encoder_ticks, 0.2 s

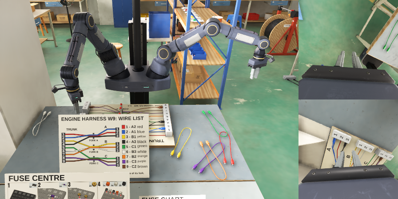R joints -4 39 -23 86 -7 53 52, 517 -320 182, 0 -1 -100, -88 -47 0, 23. L joints 62 37 -19 49 7 76 -54, 231 759 233, 0 0 -100, 37 -93 0, 23. Torso joints 589. Base. Camera 1552 61 878, -85 1 -52, 2 100 0
2001,2487,1786,3027,1969,2649,2642,23,2756,2471,1833,2600,2125,2914,1432,23,589,0,0,2048

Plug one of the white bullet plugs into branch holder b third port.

2034,2500,1745,2980,2014,2672,2739,23,2756,2471,1833,2600,2125,2914,1432,23,589,0,0,2048
